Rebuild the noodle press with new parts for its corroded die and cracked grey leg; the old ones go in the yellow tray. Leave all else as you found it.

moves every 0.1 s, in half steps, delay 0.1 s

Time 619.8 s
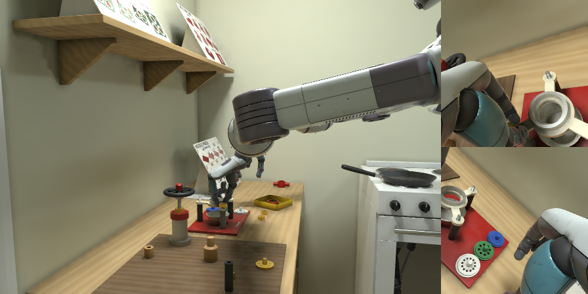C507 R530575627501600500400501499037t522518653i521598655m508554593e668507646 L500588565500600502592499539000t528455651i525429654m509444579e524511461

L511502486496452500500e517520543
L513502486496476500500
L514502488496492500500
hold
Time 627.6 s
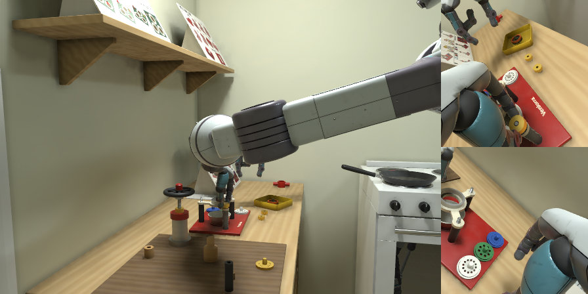C507 R530574627500600500400500500037t522518653i521598655m508554593e668506646 L503588562501600498471499404006t515457652i526417655m509445580e522516434

L489500505504432503500e497490463
L485500506504434503500e501498475
L481500503502432504500i498513496
L479502502502432504500t508480495
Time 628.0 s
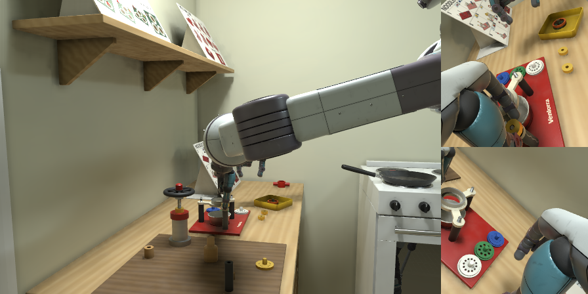C507 R531574627500600500400500500038t522518653i521598655m508554593e668506646 L503588562501600499517499401008t518461654i525421654m509444579e521514427

L508506503499526498500t501480495e500504504
Lt499480495e497498508
hold
L502506504502512499500t501483495i502512497
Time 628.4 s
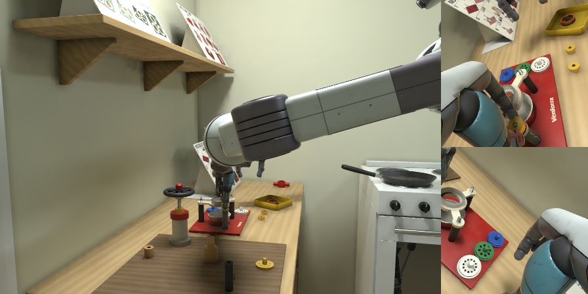C507 R530575627500600500400500499038t522518653i521598655m508554593e668507646 L503588562501600498512498401008t518460654i523420654m509444579e521514426

Li502512497
L502504504t501491498i501506499
L503502505t500501500i500501500
Li500499500
